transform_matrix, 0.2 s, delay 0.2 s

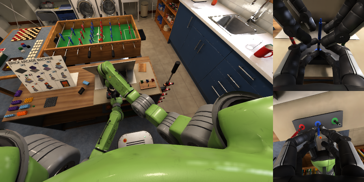R 505 105 887, 0 0 -100, -14 -99 0, 14, tips 19 -15 147, 18 15 147, -18 15 147, -18 -15 146. L 511 103 830, 94 2 -33, 2 -100 0, 4, tips 19 11 146, 18 -9 146, -18 -5 146, -18 8 146. Base. Camera 98 -10 1548, 49 -8 -87, -16 -99 0
right matrix: 0.990 -0.138 0.001 0.505 -0.138 -0.990 -0.002 0.105 0.001 0.002 -1.000 0.887; gripper: 0.014; thumb: 0.019 -0.015 0.147; index: 0.018 0.015 0.147; middle: -0.018 0.015 0.147; ring: -0.018 -0.015 0.146
left matrix: 0.335 0.024 0.942 0.511 0.004 -1.000 0.024 0.103 0.942 -0.004 -0.335 0.830; gripper: 0.004; thumb: 0.019 0.011 0.146; index: 0.018 -0.009 0.146; middle: -0.018 -0.005 0.146; ring: -0.018 0.008 0.146
base: 0.000 0.000 0.000

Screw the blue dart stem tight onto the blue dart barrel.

right matrix: 0.686 0.728 0.001 0.511 0.728 -0.686 -0.001 0.090 0.000 0.002 -1.000 0.887; middle: -0.018 0.014 0.147; ring: -0.018 -0.015 0.147
left gripper: 0.000; thumb: 0.019 0.007 0.144; index: 0.018 -0.003 0.143; middle: -0.018 0.001 0.144; ring: -0.018 0.002 0.144
